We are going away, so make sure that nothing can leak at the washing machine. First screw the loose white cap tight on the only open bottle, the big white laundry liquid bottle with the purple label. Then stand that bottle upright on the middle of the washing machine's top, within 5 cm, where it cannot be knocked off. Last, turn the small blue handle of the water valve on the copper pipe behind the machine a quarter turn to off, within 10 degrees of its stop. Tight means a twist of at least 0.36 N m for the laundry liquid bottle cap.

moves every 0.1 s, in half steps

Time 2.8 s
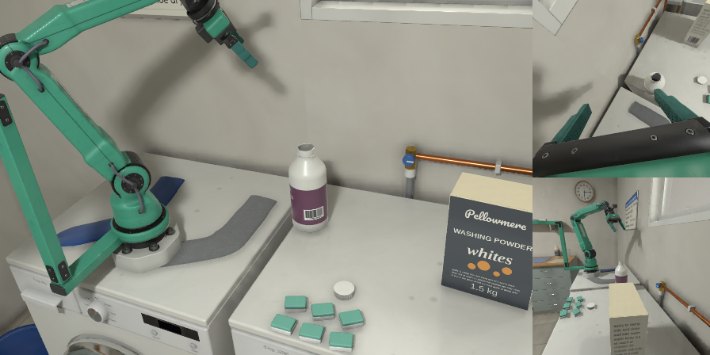C531 R483601546553581525527512405110

hold
R502506494500502500500
R508514486500506500494
R518532466500514500500
R529552447500522500488
R540572426500530500500
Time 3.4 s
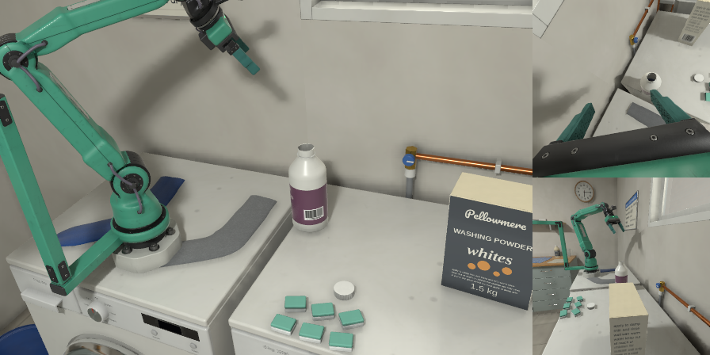C531 R486605541554581522521512403098

R549586410499536502494
R554596396499540502500
R555600393499540502494
R554602390500538500500
R554602390500538500494
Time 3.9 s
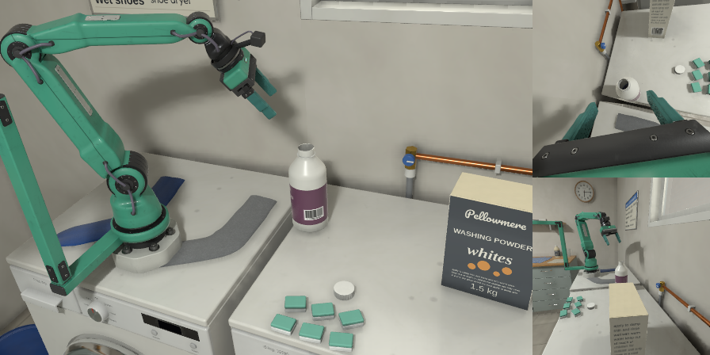C531 R496625521557582507493513401086

R555602388500536500500
R555602388500534500494
R554600390500532500500
R552602389499530502497
R551604391502528507500
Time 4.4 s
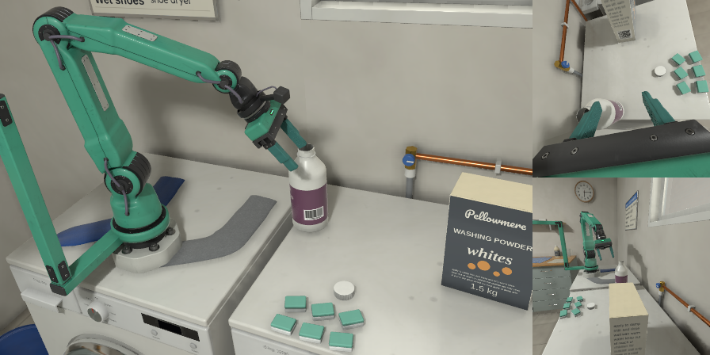C531 R508647499557582493469513406071

R553606394502526516500
R550606399505524526500
R548608405509520538500
R546606411512518546500
R545606414515516549503
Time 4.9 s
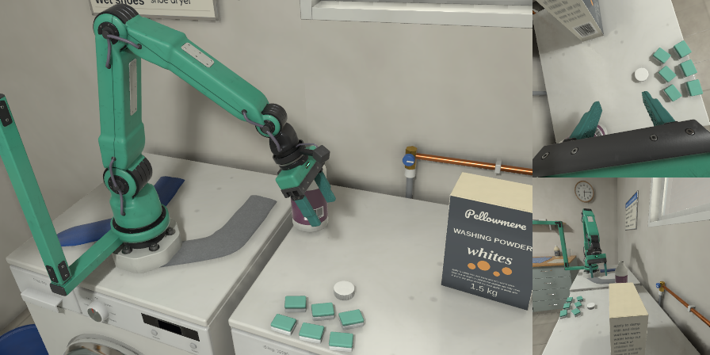C531 R519670479537592489451509413071

R542600420517516550500
R539594427516514547500
R532580440514512540500
R524560456512508529496
R515538472508504518500
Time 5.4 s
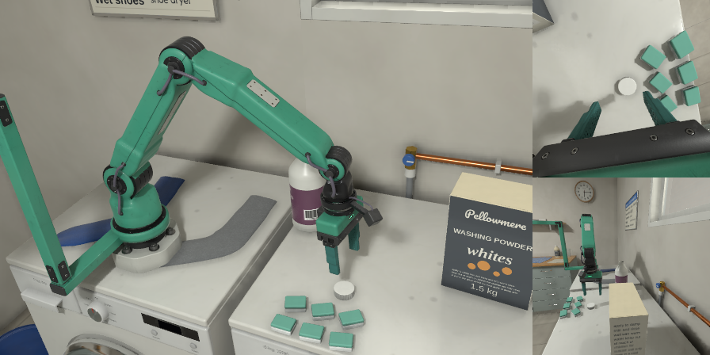C531 R527689464504600498442501419074

R508518484
hold
R503502499500500500500
R502500501
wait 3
R497508501
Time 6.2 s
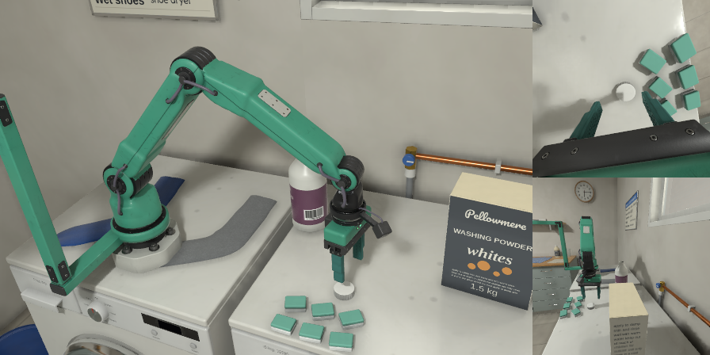C531 R528691462500600500441500419070

R494516500500502500500
R490534498
R486546497
R488558497500502500500
R490560498
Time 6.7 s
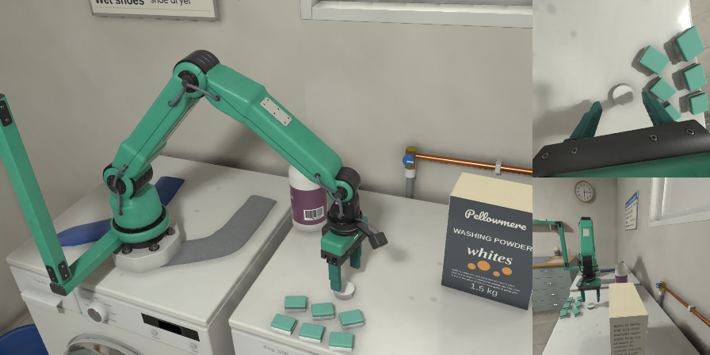C531 R526698462500600500440500420070

R494552498
R498540499
R500524500
R500512500
hold
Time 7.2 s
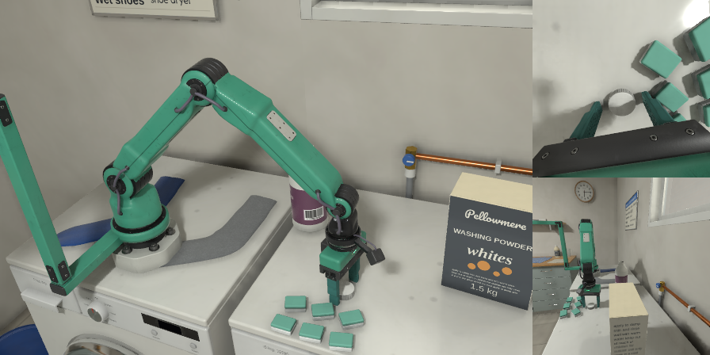C531 R525706462500600500440500420070

R500502500
R500502500500500500460
R500500500500500500460
R500500500500500500460
R500500500500500500460
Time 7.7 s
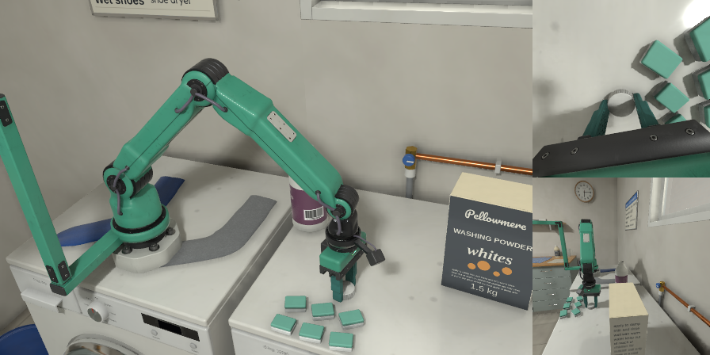C531 R525707462500600500440500420043

R500500500500500500490
R500500500500500500490
R500500500500500500490
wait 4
R498488506500498500500
R497472514
R495444530500494500500
R491418544500492500500
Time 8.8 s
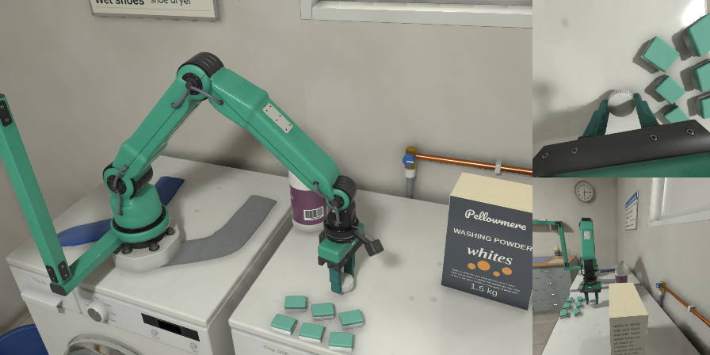C531 R525701465500600500441500419042

R488392558500488500500
R484376567500486500500
R483368575500484500500
R484368578501482503500
R482372583501482503500
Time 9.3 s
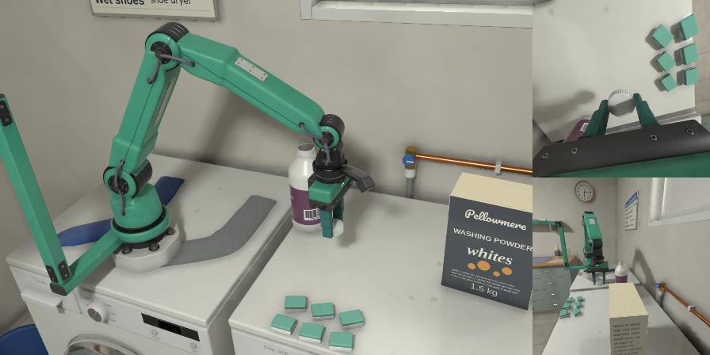C531 R522674480500600500451500413042

R483376588501480503500
R480384595500478500500
R479392601500474500500
R478402605500472500500
R477414607499472502500
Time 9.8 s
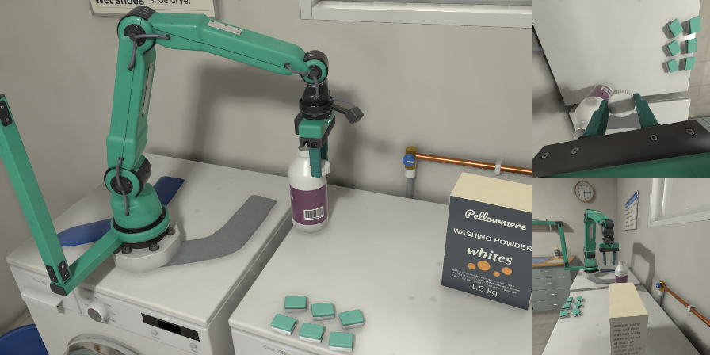C531 R517650501500600500467500406042

R477438607499472502500
R478460605500472500500
R481482598500472500500
R481496587500476500500
R487504566500482500500
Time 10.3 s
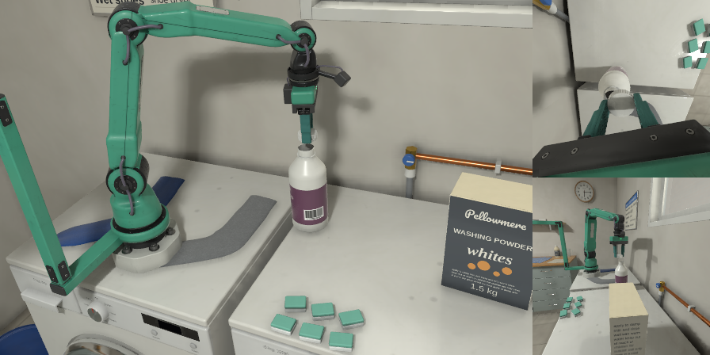C531 R513643522500600500487500401042

R491504546500488500500
R495502524
hold
hold
hold
R500510500
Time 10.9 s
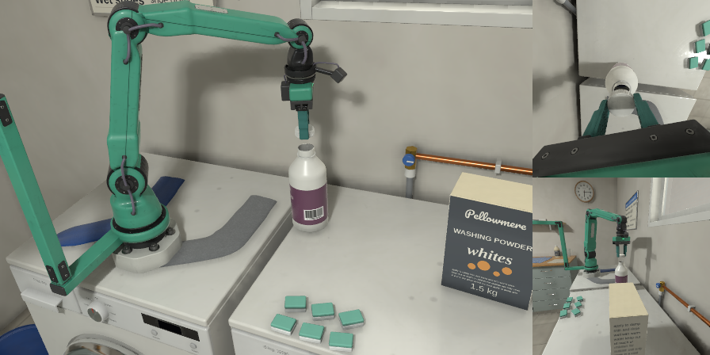C531 R512644526500600500490500400042

R500520500
R500536500
R500546500
R498548499
R500542500
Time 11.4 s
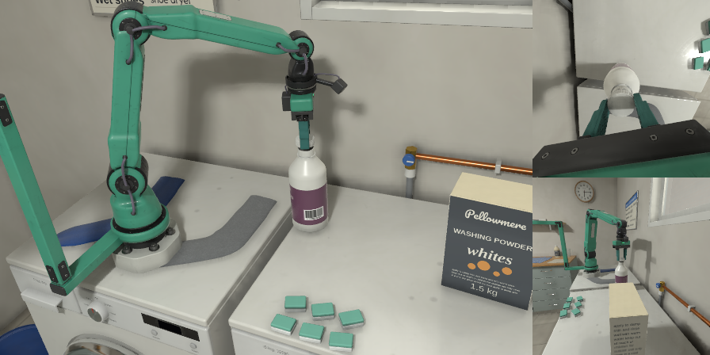C531 R512651526500600500490500400042

R501530498
R498524499
R498524499499510502500
R500514500500526500500
R500510500500558500500
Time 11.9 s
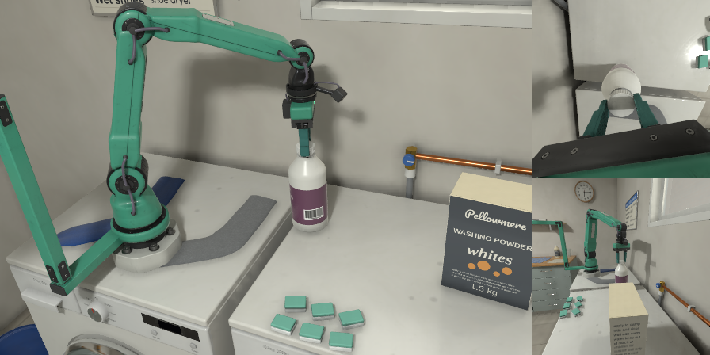C531 R512655526500600500485500401042

R500510500500588500500
R500510500500610500500
R500510500500620500500
R498512499500624500500
R498512499500624500500
